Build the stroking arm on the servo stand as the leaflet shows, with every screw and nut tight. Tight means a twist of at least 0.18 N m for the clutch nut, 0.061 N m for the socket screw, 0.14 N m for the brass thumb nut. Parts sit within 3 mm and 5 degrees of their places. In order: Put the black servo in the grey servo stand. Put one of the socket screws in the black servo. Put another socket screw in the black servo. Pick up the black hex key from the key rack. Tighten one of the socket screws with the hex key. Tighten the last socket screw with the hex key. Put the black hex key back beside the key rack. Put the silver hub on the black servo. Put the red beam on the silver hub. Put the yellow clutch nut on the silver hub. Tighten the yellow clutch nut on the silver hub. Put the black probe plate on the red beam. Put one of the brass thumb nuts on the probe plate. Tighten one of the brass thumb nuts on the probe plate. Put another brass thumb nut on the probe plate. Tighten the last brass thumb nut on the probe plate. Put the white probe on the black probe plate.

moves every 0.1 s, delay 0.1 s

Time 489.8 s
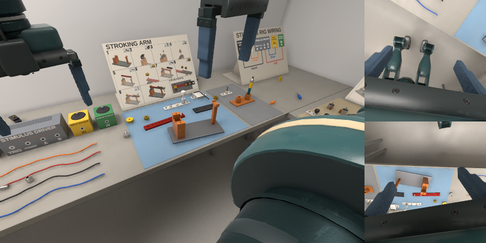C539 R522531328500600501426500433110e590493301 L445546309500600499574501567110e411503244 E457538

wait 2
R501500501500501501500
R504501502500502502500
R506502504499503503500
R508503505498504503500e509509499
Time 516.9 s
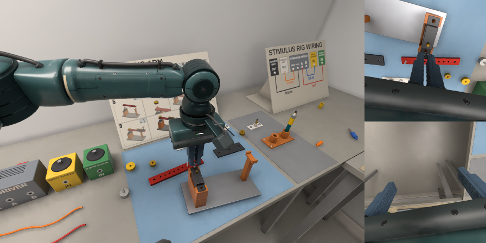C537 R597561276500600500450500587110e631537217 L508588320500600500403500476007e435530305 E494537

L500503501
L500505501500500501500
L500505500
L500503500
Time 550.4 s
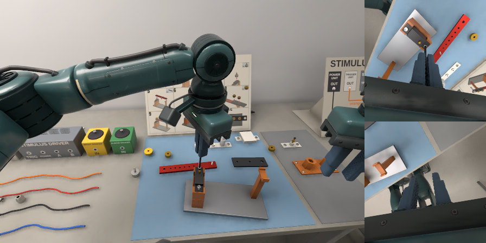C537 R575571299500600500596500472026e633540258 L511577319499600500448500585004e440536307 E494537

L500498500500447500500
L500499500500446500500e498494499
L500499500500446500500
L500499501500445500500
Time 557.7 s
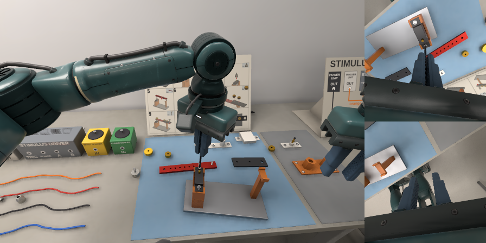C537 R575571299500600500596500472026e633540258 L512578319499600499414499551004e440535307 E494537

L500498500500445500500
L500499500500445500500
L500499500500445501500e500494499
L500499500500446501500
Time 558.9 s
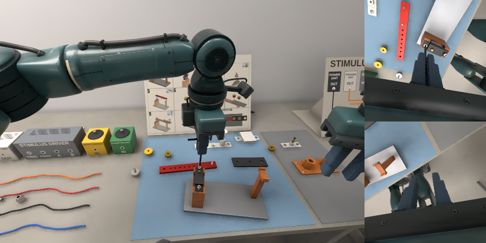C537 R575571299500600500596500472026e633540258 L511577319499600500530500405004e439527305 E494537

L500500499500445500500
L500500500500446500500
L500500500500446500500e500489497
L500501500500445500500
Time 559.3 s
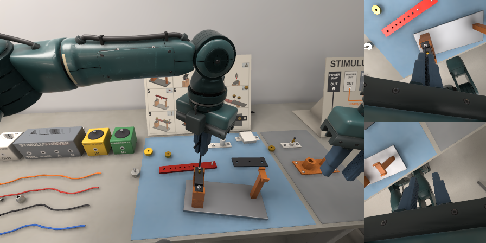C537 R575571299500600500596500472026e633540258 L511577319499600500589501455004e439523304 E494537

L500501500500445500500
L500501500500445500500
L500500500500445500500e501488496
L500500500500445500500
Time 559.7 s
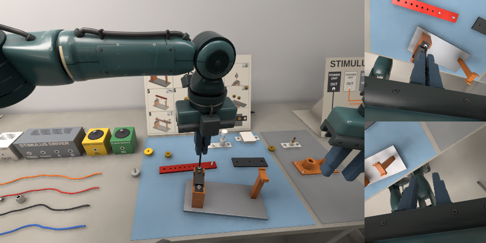C537 R575571299500600500596500472026e633540258 L511577319499600500597501524004e439521303 E494537

L500500500500449500500
L500501500500468500500
L500501500500488500500
L500501500
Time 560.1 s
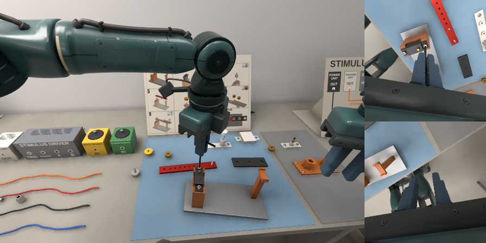C537 R575571299500600500596500472026e633540258 L511577319499600500560501580004e440517302 E494537

hold
L500501500500500500500
L500500500
L500500500
L500501500
L500502500
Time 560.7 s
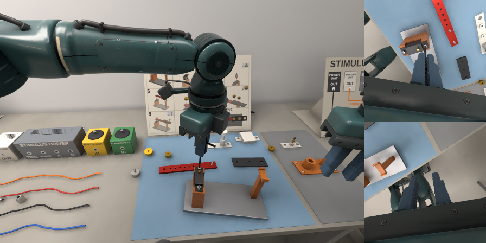C537 R575571299500600500596500472026e633540258 L511578319499600499559501581004e440517302 E494537

L500505500
L500506500
hold
hold
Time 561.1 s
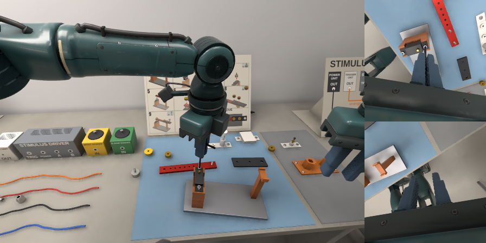C537 R575571299500600500596500472026e633540258 L512579319499600500559501581004e440518302 E494537

L500503500500521500500e500503501
L500503500500542500500
L500503500500552500500
L500503500499553500500
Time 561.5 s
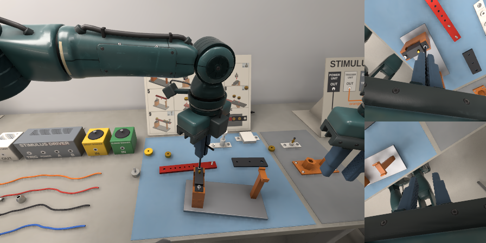C537 R575571299500600500596500472026e633540258 L512579319499600500585501553004e439520303 E494537

L500502500499553500500e499509503
L500502500499553500500
L500502500500553500500
L500502500500553500500
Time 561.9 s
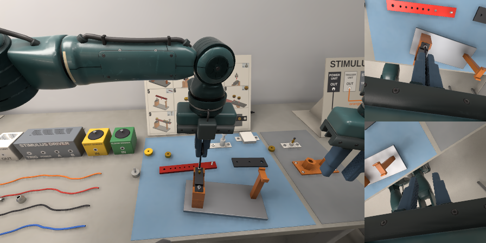C537 R575571299500600500596500472026e633540258 L511579319499600500598501479004e439524304 E494537

L500502500499553500500e499509502
L500502501499554500500
L500502500500553500500
L500502500500553499500e498506501
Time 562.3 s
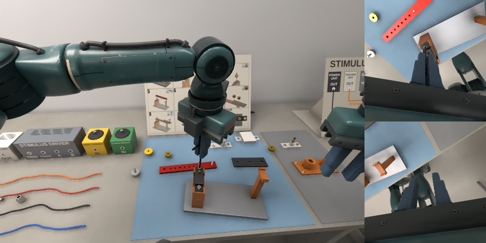C537 R575571299500600500596500472026e633540258 L511579319499600499555500417004e439528305 E494537

L500502500500553499500
L500502500500553500500
L500502500500553500500
L500502500500554500500e500505501
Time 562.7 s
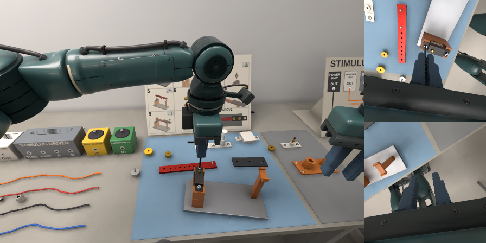C537 R575571299500600500596500472026e633540258 L511579319499600500482500402004e439531306 E494537

L500502500500554500500
L500502500500553500500
L500502500500553500500
L500502500500553500500e501505501
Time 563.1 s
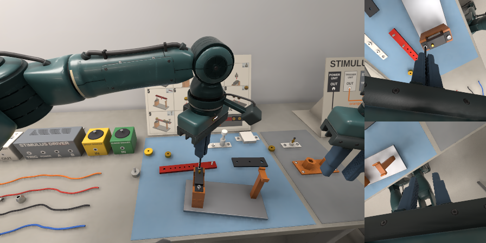C537 R575571299500600500596500472026e632540258 L511579319499600500418499442004e439533306 E494537

L500502500500553500500
L500502500500550500500
L500502500500532500500
hold
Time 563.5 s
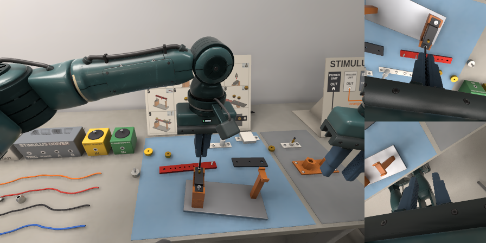C537 R575571299500600500596500472026e633540258 L511579319499600500401499510004e439535307 E494537

hold
L500502500500501500500
hold
hold
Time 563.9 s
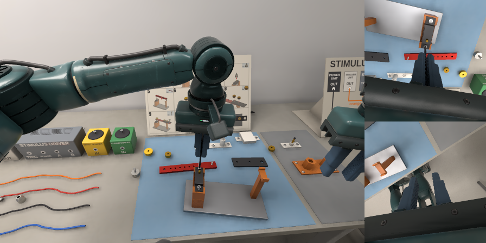C537 R575571299500600500596500472026e633540258 L511579319499600500401499515004e439535307 E494537

L500499500499498500500
L500496500499492500500
L500495500500475500500e500492499
L500496500500459500500e501491499
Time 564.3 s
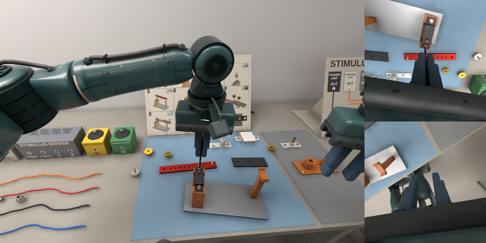C537 R575571299500600500596500472026e633540258 L511578319499600499400499505004e439533306 E494537

L500498500500450501500e501493499
L500499501500449501500
L500499500500449500500
L500499500500448500500e500494499
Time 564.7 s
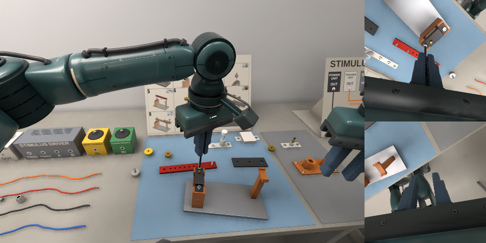C537 R575571299500600500596500472026e633540258 L512578319499600499421499438004e439531306 E494537

L499499500500448500500
L500499500500448500500
L500499500500448500500e500491498
L500499500500448501500
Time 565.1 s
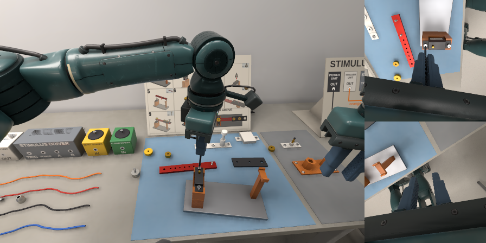C537 R575571299500600500596500472026e633540258 L511577319499600499476499403004e439530306 E494537

L500500500500448501500
L500500499500449500500e500492498
L500500500500449500500
L500500500500448500500
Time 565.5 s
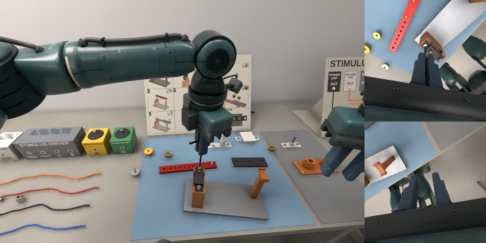C537 R575571299500600500596500472026e633540258 L511577319499600499558500418004e439525304 E494537

L500501500500448500500e500492498
L500500500500448500500
L500500500500448500500
L500501500500448500500e501490497
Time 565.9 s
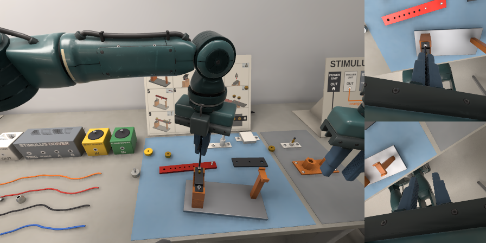C537 R575571299500600500596500472026e633540258 L511577319499600499598501481004e439522304 E494537

L500500500500449500500
L500500500500449500500
L500500500500448500500
L500501500500451501500e503488495
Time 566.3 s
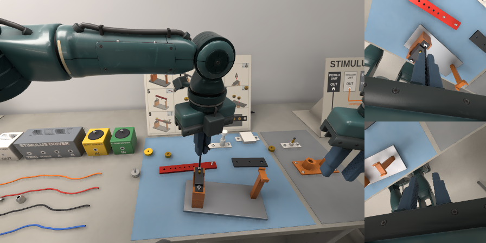C537 R575571299500600500596500472026e633540258 L511577319499600499584501554004e439518302 E494537

L500501500500469501500
L500501500
L500501500
hold
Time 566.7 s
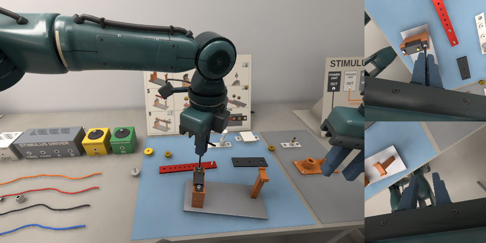C537 R575571299500600500596500472026e632540258 L511577319499600499559502581004e440515301 E494537

hold
hold
L500501500
L500503500
L500505500
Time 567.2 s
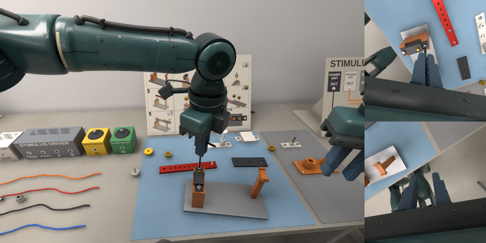C537 R575571299500600500596500472026e633540258 L511578319499600499559502581004e440516301 E494537

L500505500
L500504500500499500500
hold
hold
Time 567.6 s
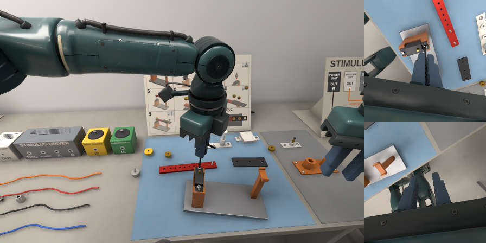C537 R575571299500600500596500472026e633540258 L512579319499600499559501581004e440516302 E494537

L500503500500522500500
L500503500500543500500
L499503500500552500500e497511504
L499503500500553499500
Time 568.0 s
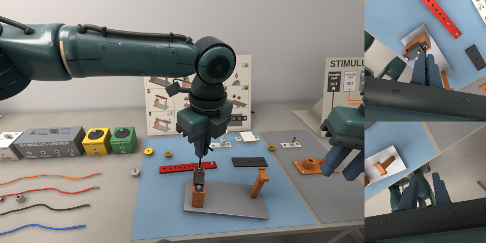C537 R575571299500600500596500472026e633540258 L512579319499600500590501544004e440519303 E494537

L499503500499553500500
L500503501499553500500e500510503
L500503500500553500500
L500503500500553500500
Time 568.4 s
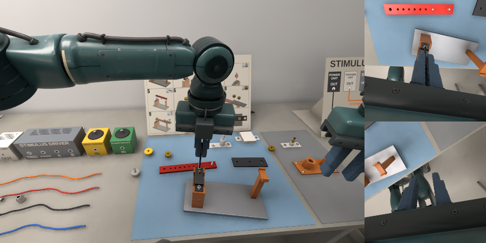C537 R575571299500600500596500472026e633540258 L511579319499600500595500469004e439523304 E494537

L500502500500553500500
L500502501500553500500e500508502
L500502500500553500500
L500502500500553500500
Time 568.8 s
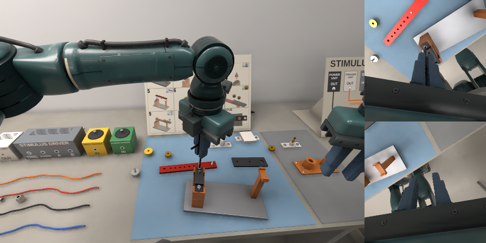C537 R575571299500600500596500472026e633540258 L511579319499600500547500412004e439527305 E494537

L500502500500553500500e501507502
L500502500500553500500
L500502500500553500500
L500502500500553500500
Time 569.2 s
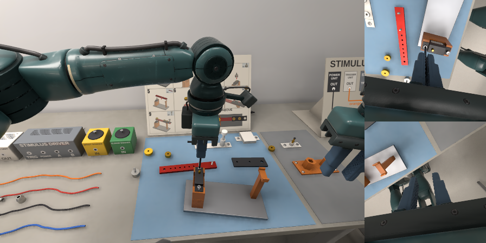C537 R575571299500600500596500472026e633540258 L511579319499600500472500404004e439530306 E494537

L500502500500553500500e501505501
L500502500500553500500
L500502500500553500500
L500502500500553500500
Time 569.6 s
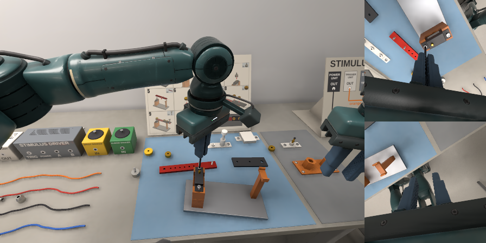C537 R575571299500600500596500472026e633540258 L511579319499600500419499442004e439531306 E494537

L500502500500553500500e501504501
L500502500500550500500
L500502500500532500500
L500502500500513500500
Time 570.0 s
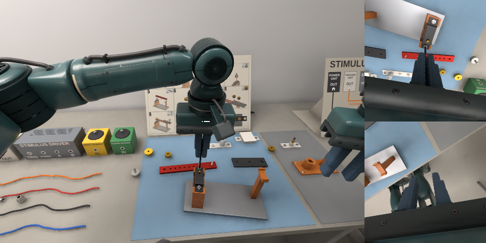C537 R575571299500600500596500472026e633540258 L511580319499600500401499512004e439534306 E494537

hold
hold
L500499500500497500500
L500496500500492500500
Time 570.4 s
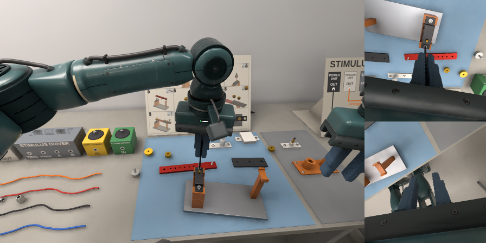C537 R575571299500600500596500472026e633540258 L511580319499600500401499513004e439534306 E494537

L500495500500476500500
L500497500500459500500e501492499
L500499500500450501500
L500499501500448501500
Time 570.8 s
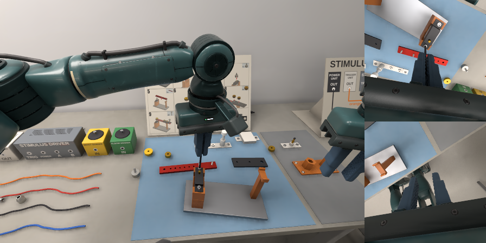C537 R575571299500600500596500472026e633540258 L511578319499600500404499472004e439533306 E494537

L500499500500448500500e500495499
L500498500500448500500
L500498500500448500500e499491498
L500499500500448500500
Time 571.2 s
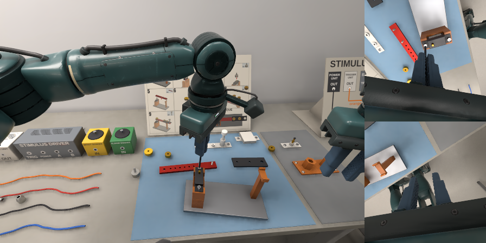C537 R575571299500600500596500472026e633540258 L511577319499600500450499413004e439530306 E494537

L500499500500448500500
L500500500500449500500e499492498
L500500500500449500500
L500499500500448500500
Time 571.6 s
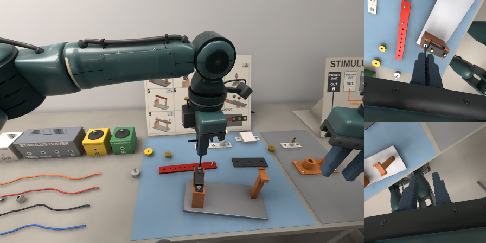C537 R575571299500600500596500472026e633540258 L511577319499600500532500405004e439526305 E494537

L500499500500448500500e500493498
L500500500500448500500
L500501500500448500500e500490497
L500501500500448500500
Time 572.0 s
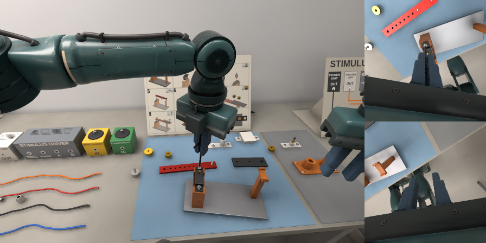C537 R575571299500600500596500472026e633540258 L511577319499600499589501454004e439522304 E494537

L500500500500449500500
L500500500500449500500e501491497
L500500500500448500500
L500500500500448500500e502488496
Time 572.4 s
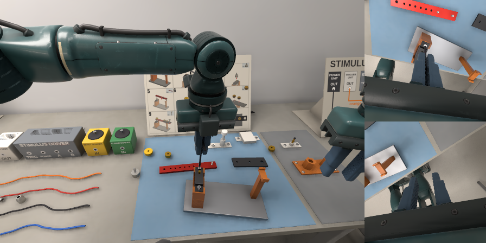C537 R575571299500600500596500472026e633540258 L511577319499600499596501528004e439518302 E494537

L500501499500448500500
L500501500500452500500
L500501500500469500500
L500501500
